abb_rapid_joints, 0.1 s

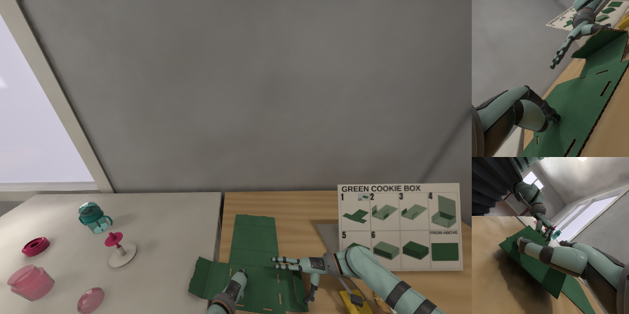R joints 31 45 -36 87 134 -66 -65, 445 -136 782, 2 47 -88, 5 88 47, 81, tips 82 28 73, 22 120 82, 3 129 85. L joints -4 3 -33 114 -9 -42 28, 413 23 773, 47 -17 -86, -81 30 -50, 0, tips 10 -39 102, 17 -38 104, 4 -41 105. Torso joints 231. Base. Camera 158 10 1383, 87 11 -48, 12 -99 -2
T_ROB_R: MoveAbsJ [30.6,45.4,-35.8,86.6,133.7,-66.0,-64.7], vmax, fine, tool0;
T_ROB_R: g_MoveTo 80.6;
T_ROB_R: Set_thumb [82.4,27.7,72.8];
T_ROB_R: Set_index [22.1,120.3,82.0];
T_ROB_R: Set_middle [3.4,128.7,85.5];
T_ROB_L: MoveAbsJ [-4.4,3.1,-32.6,114.2,-9.2,-42.3,28.2], vmax, fine, tool0;
T_ROB_L: g_MoveTo 0.0;
T_ROB_L: Set_thumb [10.4,-39.5,102.3];
T_ROB_L: Set_index [17.4,-37.7,103.9];
T_ROB_L: Set_middle [3.6,-41.3,105.1];
Set_torso [231.1];
Set_base [0.0,0.0,0.0];

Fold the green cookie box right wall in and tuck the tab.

T_ROB_R: MoveAbsJ [31.6,42.6,-37.4,84.8,131.4,-65.3,-65.2], vmax, fine, tool0;
T_ROB_R: Set_thumb [78.8,27.9,76.2];
T_ROB_R: Set_index [22.2,120.4,81.0];
T_ROB_L: MoveAbsJ [-4.2,3.1,-32.5,113.3,-9.2,-41.9,28.3], vmax, fine, tool0;
T_ROB_L: Set_thumb [13.1,-41.0,102.1];
T_ROB_L: Set_index [17.2,-35.8,103.0];
T_ROB_L: Set_middle [3.9,-37.1,103.6];
Set_base [0.0,0.1,0.0];
